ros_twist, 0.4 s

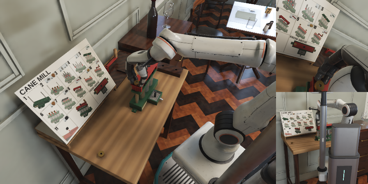R 466 182 195, 1 0 -100, 100 2 1, 22, tips 18 46 176, 34 87 178, 9 90 178, -15 61 79, -35 59 72. Camera -29 578 792, 53 -43 -73, -63 -78 0

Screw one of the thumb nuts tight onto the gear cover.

twist: {linear: {x: -0.001, y: -0.003, z: 0.000}, angular: {x: 0.00, y: -0.01, z: 0.97}}
gripper: {position: 0.032}
thumb: {thumb_x: 0.007, thumb_y: -0.008, thumb_z: 0.001}
index: {index_x: 0.000, index_y: 0.009, index_z: 0.002}
middle: {middle_x: 0.001, middle_y: 0.002, middle_z: 0.000}
ring: {ring_x: 0.002, ring_y: -0.007, ring_z: 0.027}
little: {little_x: 0.007, little_y: -0.005, little_z: 0.024}
